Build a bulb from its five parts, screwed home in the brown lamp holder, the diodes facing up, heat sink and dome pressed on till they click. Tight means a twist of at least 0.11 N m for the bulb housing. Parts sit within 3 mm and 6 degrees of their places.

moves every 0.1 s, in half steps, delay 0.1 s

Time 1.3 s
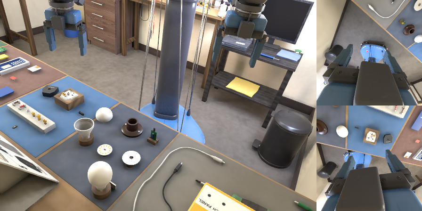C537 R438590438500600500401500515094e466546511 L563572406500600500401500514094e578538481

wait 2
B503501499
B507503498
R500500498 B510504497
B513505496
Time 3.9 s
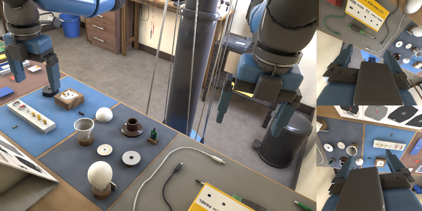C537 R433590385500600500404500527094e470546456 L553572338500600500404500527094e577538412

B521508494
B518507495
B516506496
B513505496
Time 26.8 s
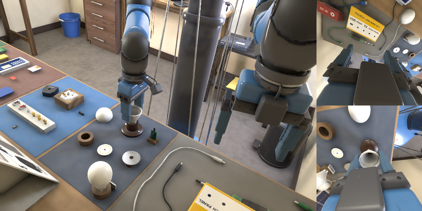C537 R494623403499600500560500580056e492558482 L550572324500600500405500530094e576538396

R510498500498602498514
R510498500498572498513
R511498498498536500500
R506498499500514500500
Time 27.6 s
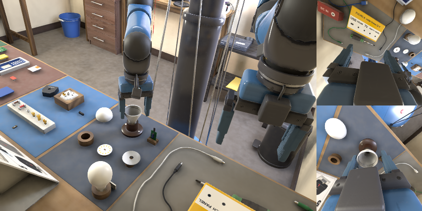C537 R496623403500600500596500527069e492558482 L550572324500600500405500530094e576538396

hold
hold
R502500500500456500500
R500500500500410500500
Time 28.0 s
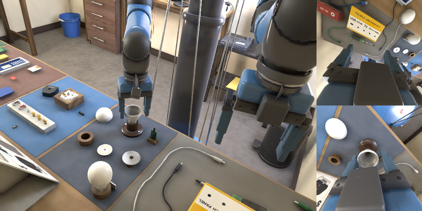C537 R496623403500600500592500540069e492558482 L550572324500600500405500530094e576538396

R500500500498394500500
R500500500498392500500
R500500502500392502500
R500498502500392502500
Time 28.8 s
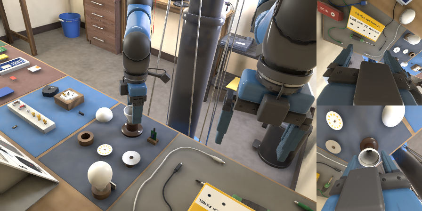C537 R496623403500600500463500593069e492558482 L550572324500600500405500530094e576538396

R500500500500392502500
R500500500500392502500
R500500502500392500500
R500498502500394500500
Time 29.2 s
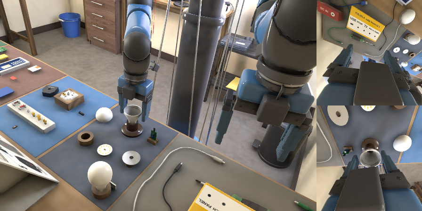C537 R496623403500600499406500535069e492558482 L550572324500600500405500530094e576538396

R500498500500394500500
R500500500500392502500
R500500500500392502500
R500500500500392500500
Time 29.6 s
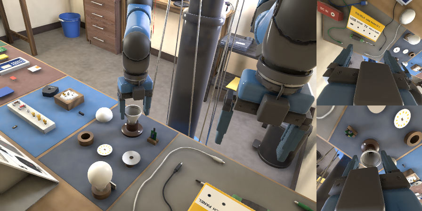C537 R496623403500600499411500455069e492558483 L550572324500600500405500530094e576538396

R500500500500394500500
R500500500500392502500
R500498500500392502500
R500498500500392500500
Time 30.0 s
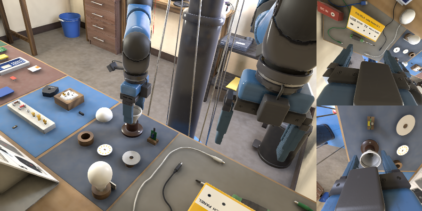C537 R496623403500600500483500401069e492558482 L550572324500600500405500530094e576538396

R500500500500394500500
R500500500500394502500
R500500500500392502500
R500500500500392500500
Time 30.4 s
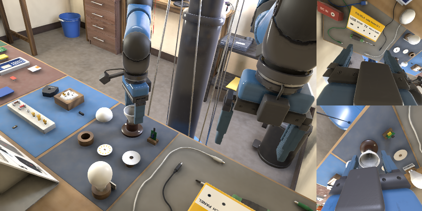C537 R496623402500600500552500415069e492558482 L550572324500600500405500530094e576538396

R500498502500394500500
R500498502500400500482
R502500500500432500500
R500500500500468500500
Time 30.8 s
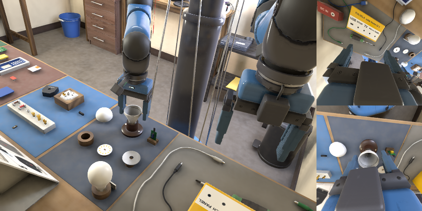C537 R496623403500600500597500474069e492558482 L550572324500600500405500530094e576538396

R500500500500488500500
hold
hold
R507500497498502500493
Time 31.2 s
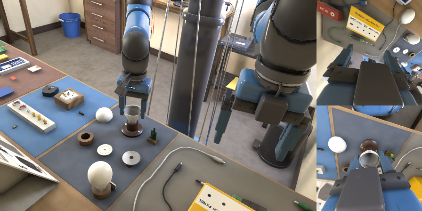C537 R495623403500600500599500484057e492558482 L550572324500600500405500530094e576538396

R507500497498502498504
hold
hold
R507500497500544498500
R507500497500586498500
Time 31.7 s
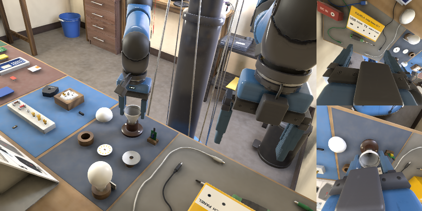C537 R495623403499600500598500479057e492558483 L550572324500600500405500530094e576538396

R507500497498600498500
R507500497498602498500
R506500499498602498500
R504500499498602498500
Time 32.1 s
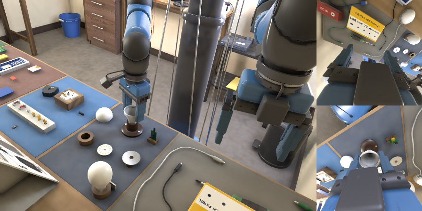C537 R495623403500600500549500413057e492558482 L550572324500600500405500530094e576538396

R504500499498602498500
R504500501498602500500
R504500501498604500500
R504500501498604500500
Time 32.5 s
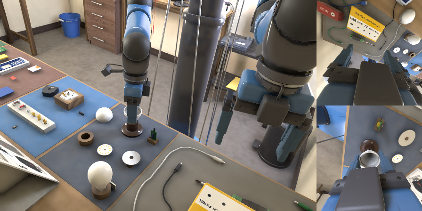C537 R495623402500600500484500401057e492558482 L550572324500600500405500530094e576538396

R504500503498602500500
R504500503498602500500
R506500503498602500500
R505500505498602500500
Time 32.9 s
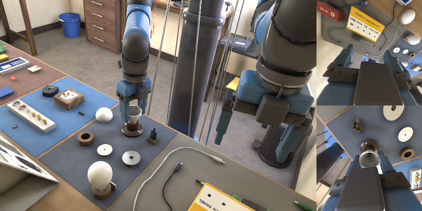C537 R495623402500600500420500440057e492558482 L550572324500600500405500530094e576538396

R505500505500604500500
R505500505500604500500
R507500507500602500500
R507500507500602498500
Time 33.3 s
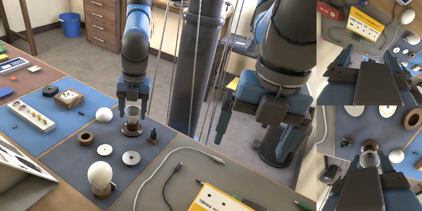C537 R495624402500600499401500513057e492558482 L550572324500600500405500530094e576538396

R509500508502602498500
R509500506500600498500
R509500506500586498500
R511500506500570498500
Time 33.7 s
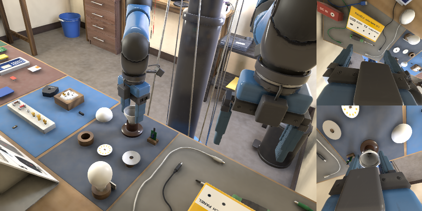C537 R494624402499600499441500581057e492558482 L550572324500600500405500530094e576538396

R512500504500564498500
R512500504501564496500
R512500504501564496500
R512500504500560498500
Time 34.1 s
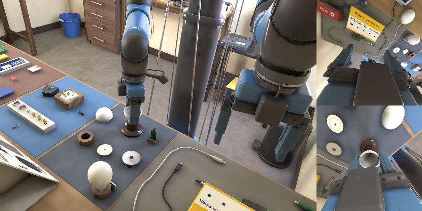C537 R494624402500600500484500599058e492558482 L550572324500600500405500530094e576538396

R510498502500538500500
R504498501500516500500
hold
hold
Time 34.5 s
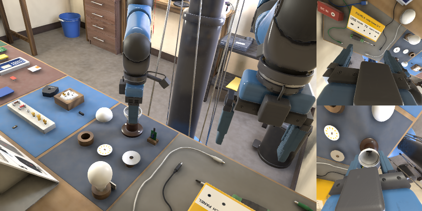C537 R496624402500600500500500600056e492558482 L550572324500600500405500530094e576538396

R502498502500502500514
hold
hold
hold
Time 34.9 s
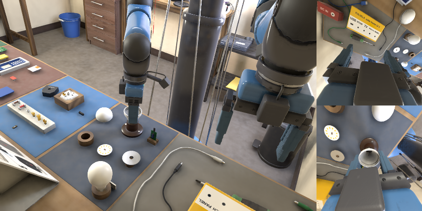C537 R496624402500600500500500600057e492558482 L550572324500600500405500530094e576538396

hold
R500500500
R502498498500504500500
R509486493500514500500
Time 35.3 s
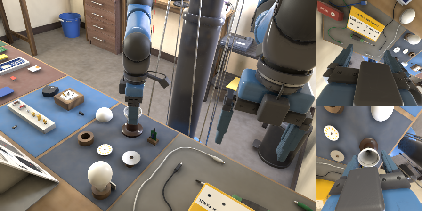C537 R496623403500600500502500600070e492558482 L550572324500600500405500530094e576538396

R518474487500526500500
R534478477500538500500
R550488470500546500460
R557498465500548498500
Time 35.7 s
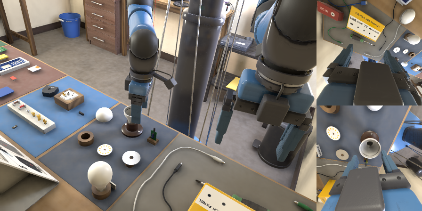C537 R502620399500600500524500597070e493558479 L550572324500600500405500530094e576538396

R559502463498548498500
R546502469498540500500
R530502481500526500500
R513502492500512498500
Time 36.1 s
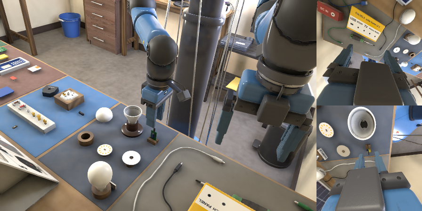C537 R513620391500600500555500583030e495557469 L550572324500600500405500530094e576538396

R504500499
hold
hold
hold
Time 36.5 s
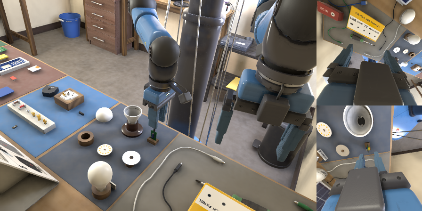C537 R514620391500600500556500583030e495557469 L550572324500600500405500530094e576538396

hold
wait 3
R496510499
R492522499
R492526499
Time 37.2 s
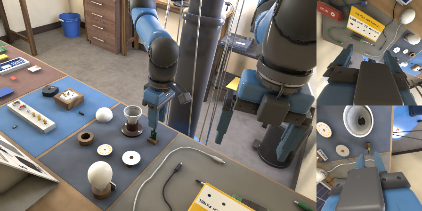C537 R513621391500600500556500583030e495557469 L550572324500600500405500530094e576538396

R496526499
R500524500
R500518502
R500510500
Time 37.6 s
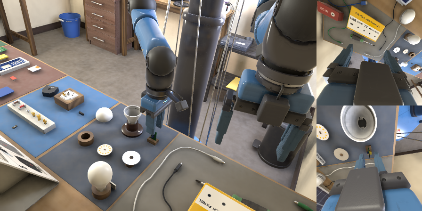C537 R512627391500600500556500583030e495557468 L550572324500600500405500530094e576538396

hold
hold
R500498500500500502470
hold
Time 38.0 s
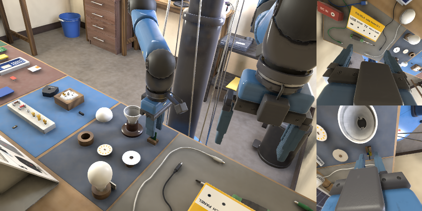C537 R512628391500600500556500583030e495557468 L550572324500600500405500530094e576538396

hold
hold
hold
hold
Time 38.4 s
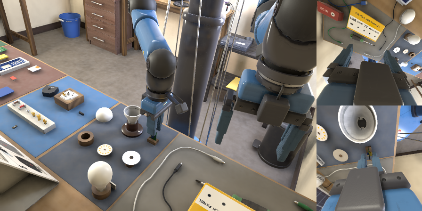C537 R512628391500600500556501583013e495557468 L550572324500600500405500530094e576538396

hold
hold
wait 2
R502474502
R502448502
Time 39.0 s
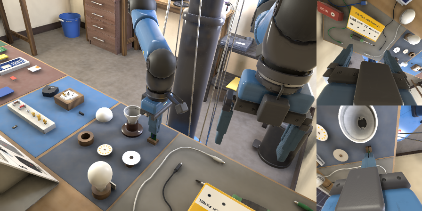C537 R512628391499600499556501583002e495557468 L550572324500600500405500530094e576538396

R500432502
R497426504
R484428512
R465438525
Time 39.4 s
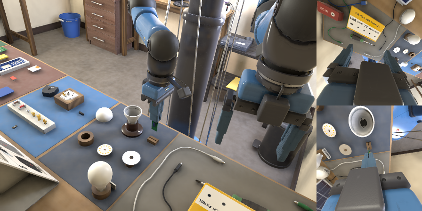C537 R512612392500600499556501583002e495557471 L550572324500600500405500530094e576538396

R443464539
R431490547
R440500541
R459502530
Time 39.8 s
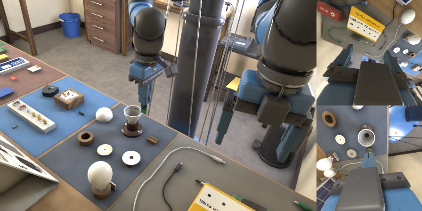C537 R501606399500600499556500583002e493558478 L550572324500600500405500530094e576538396

R479502515
hold
hold
hold
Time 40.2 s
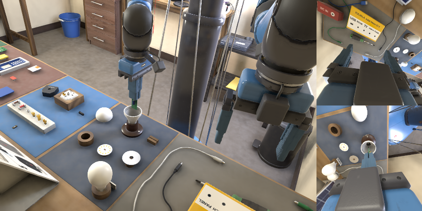C537 R496606403500600500556501583002e492558482 L550572324500600500405500530094e576538396

hold
hold
hold
hold
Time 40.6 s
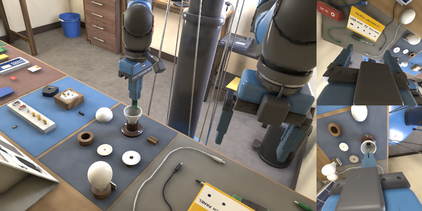C537 R496606403500600500556500583002e492558482 L550572324500600500405500530094e576538396

hold
R498520500
R496538501
R496542501
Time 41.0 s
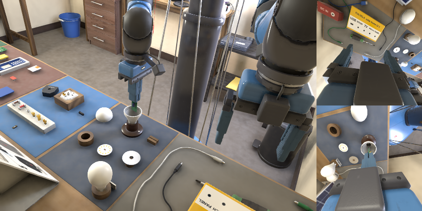C537 R495609403500600500556500583002e492558482 L550572324500600500405500530094e576538396

R498538500
R498530500
R500520500
R500510500500502498500
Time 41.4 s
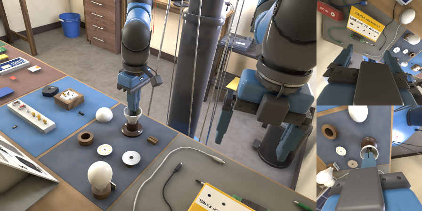C537 R495617402500600500556500583002e492558482 L550572324500600500405500530094e576538396

hold
R500500500500500500500
hold
R500500502
R502506502
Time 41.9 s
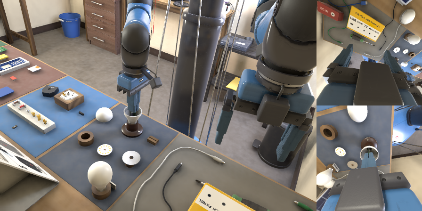C537 R495618402500600500557500582002e492558482 L550572324500600500405500530094e576538396

R502512500
R500514500
R500514500
R500514500
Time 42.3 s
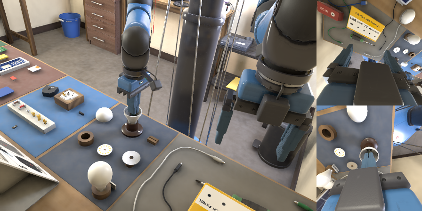C537 R495620402500600500557500582002e492558482 L550572324500600500405500530094e576538396

R500512500
hold
hold
R500502500500500500515
R500502500500500500513
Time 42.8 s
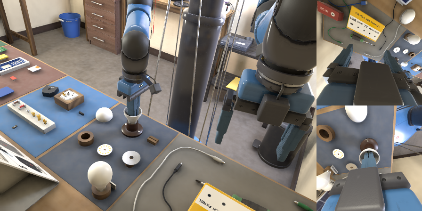C537 R495622402500600500557500582002e492558482 L550572324500600500405500530094e576538396

hold
hold
hold
hold
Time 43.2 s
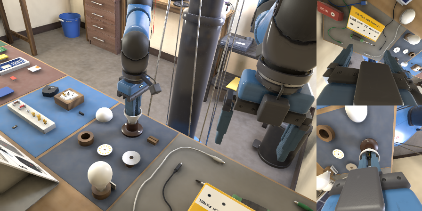C537 R495622402500600500557500582015e492558482 L550572324500600500405500530094e576538396

R502496502
R502480502
R500462498500496500540
R501464480500478500540
R503478460500456500540
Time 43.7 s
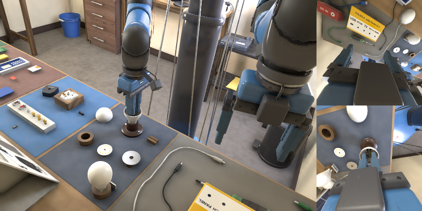C537 R495618402500600500556500583015e492558482 L550572324500600500405500530094e576538396

R504492442500436500540
R505502432502422500540
R504508430500418500529
R503516434500418500500
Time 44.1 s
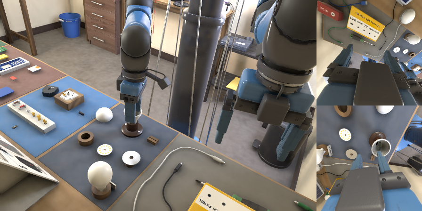C537 R496616389500600500505500600061e493557467 L550572324500600500405500530094e576538396

R504530440500416500500
R505542448500416500500
R504548454498420500500
R503546458498426500500
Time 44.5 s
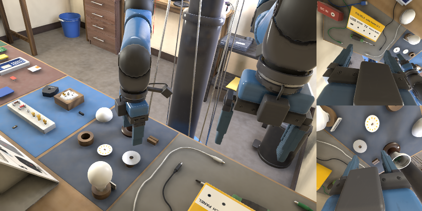C537 R496622377500600501451499587068e493554456 L550572324500600500405500530094e576538396

R501534470498446500500
R501522480498464500500
R501510492500482500500
hold
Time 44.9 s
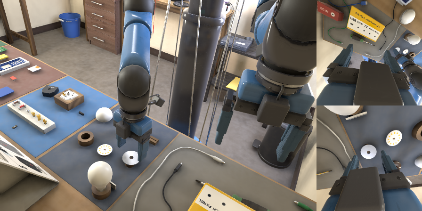C537 R497631370500600500419500559068e494551447 L550572324500600500405500530094e576538396

hold
R500500500
hold
hold
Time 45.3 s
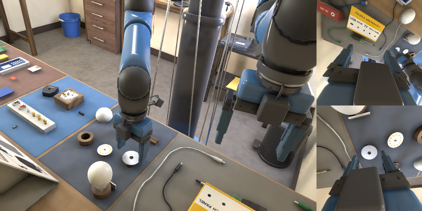C537 R497631370500600500418500557068e494551446 L550572324500600500405500530094e576538396

hold
hold
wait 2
R500512502
R500524502
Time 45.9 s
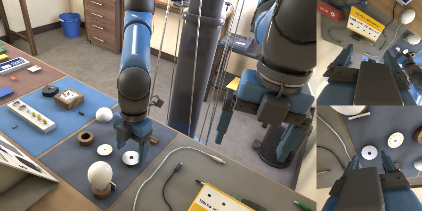C537 R497631369500600500418500557068e494551446 L550572324500600500405500530094e576538396

R500524500
R500516498
R500510500
hold
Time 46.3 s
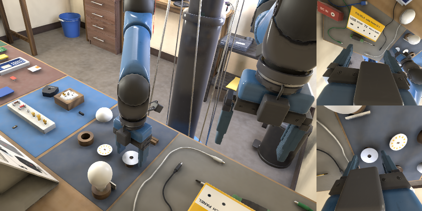C537 R497636369500600500418500557068e494550444 L550572324500600500405500530094e576538396

hold
R500500502498498500481
hold
R500500500500500500500
